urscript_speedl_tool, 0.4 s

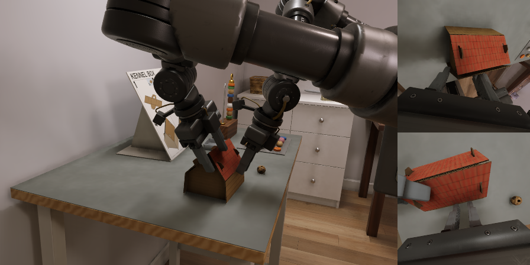R 123 286 769, -32 94 15, 43 0 90, 19. L 49 243 719, 45 86 24, 44 -45 78, 63. Camera 346, 1 25 97, 100 -4 0

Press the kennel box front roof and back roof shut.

speedl(in_tool([0.000, 0.000, 0.000, 0.00, 0.00, 0.00]), a=5) # right
rq_move(211) # right
speedl(in_tool([0.007, -0.005, 0.002, 0.00, 0.00, 0.00]), a=5) # left
rq_move(109) # left
